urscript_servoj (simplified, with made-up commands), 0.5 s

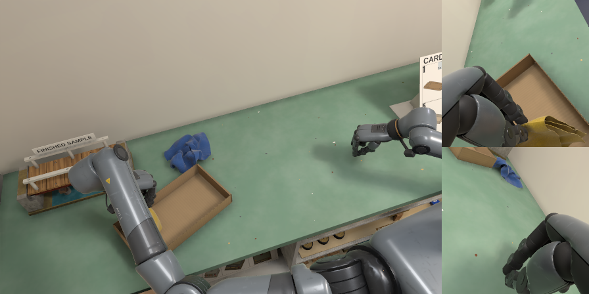R joints 1 64 -15 138 58 -54 6, 471 -172 84, 12 12 -99, 70 69 17, 0, tips 15 41 123, 24 50 125, 6 45 63, -14 43 56. L joints 29 75 -1 76 102 -103 -67, 511 519 189, -4 10 -99, -31 94 11, 0, tips 17 -38 124, 24 -53 125, 6 -50 125, -13 -48 121. Torso joints 656. Camera -50 464 1027, 60 -19 -77, -38 -92 -7
right: servoj([0.0098, 1.1169, -0.2653, 2.4156, 1.0055, -0.9354, 0.1049])
right: rq_move(255)
right: set_thumb([0.015, 0.041, 0.123])
right: set_index([0.024, 0.050, 0.125])
right: set_middle([0.006, 0.045, 0.063])
right: set_ring([-0.014, 0.043, 0.056])
left: servoj([0.5029, 1.3110, -0.0136, 1.3284, 1.7819, -1.8048, -1.1716])
left: rq_move(255)
left: set_thumb([0.017, -0.038, 0.124])
left: set_index([0.024, -0.053, 0.125])
left: set_middle([0.006, -0.050, 0.125])
left: set_ring([-0.013, -0.048, 0.121])
set_torso([0.656])

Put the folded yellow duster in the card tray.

right: servoj([0.0102, 1.1187, -0.2618, 2.4174, 1.0092, -0.9371, 0.1058])
right: set_thumb([0.017, 0.047, 0.121])
right: set_index([0.023, 0.042, 0.121])
right: set_ring([-0.013, 0.042, 0.056])
left: servoj([0.4855, 1.3285, -0.1456, 1.4678, 1.6366, -1.7367, -1.1111])
left: set_thumb([0.019, -0.055, 0.117])
left: set_index([0.023, -0.042, 0.121])
left: set_middle([0.006, -0.046, 0.122])
set_torso([0.655])
